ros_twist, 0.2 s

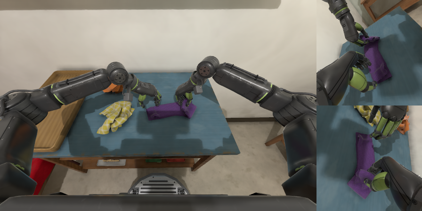R 479 -140 823, -12 -28 -95, 36 88 -30, 4, tips 17 39 124, 21 58 125, 4 57 125, -12 52 122, -28 54 109. L 462 42 841, 0 0 -100, -29 96 0, 50, tips 14 -15 124, 21 -79 126, 4 -80 125, -12 -80 122, -28 -82 109. Base. Head 0 51. Camera 98 0 1292, 62 0 -78, 0 -100 0

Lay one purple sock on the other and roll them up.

right_twist: {linear: {x: 0.026, y: 0.056, z: -0.077}, angular: {x: -0.22, y: 0.09, z: 0.12}}
right_gripper: {position: 0.000}
right_thumb: {thumb_x: 0.000, thumb_y: 0.000, thumb_z: 0.000}
right_index: {index_x: 0.000, index_y: 0.000, index_z: 0.000}
right_middle: {middle_x: 0.000, middle_y: 0.000, middle_z: 0.000}
right_ring: {ring_x: 0.000, ring_y: 0.000, ring_z: 0.000}
right_little: {little_x: 0.000, little_y: 0.000, little_z: 0.000}
left_twist: {linear: {x: 0.000, y: 0.000, z: 0.000}, angular: {x: 0.00, y: 0.00, z: 0.00}}
left_gripper: {position: 0.050}
left_thumb: {thumb_x: 0.000, thumb_y: 0.000, thumb_z: 0.000}
left_index: {index_x: 0.000, index_y: 0.000, index_z: 0.000}
left_middle: {middle_x: 0.000, middle_y: 0.000, middle_z: 0.000}
left_ring: {ring_x: 0.000, ring_y: 0.000, ring_z: 0.000}
left_little: {little_x: 0.000, little_y: 0.000, little_z: 0.000}
cmd_vel: {linear: {x: 0.000, y: 0.000}, angular: {z: 0.00}}
head: {pan: 0.00, tilt: 0.00}
